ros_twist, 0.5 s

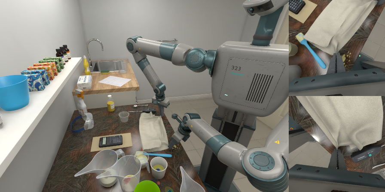R -40 -480 814, -21 1 -98, -6 -100 0, 3. L 221 -278 816, -4 -37 -93, -99 11 0, 3. Camera 862 -38 1508, -73 -50 -46, -56 83 0

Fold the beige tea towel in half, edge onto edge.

right_twist: {linear: {x: 0.001, y: 0.000, z: 0.097}, angular: {x: 0.00, y: 0.00, z: 0.00}}
right_gripper: {position: 0.000}
left_twist: {linear: {x: 0.000, y: 0.001, z: 0.095}, angular: {x: 0.00, y: 0.00, z: 0.00}}
left_gripper: {position: 0.005}
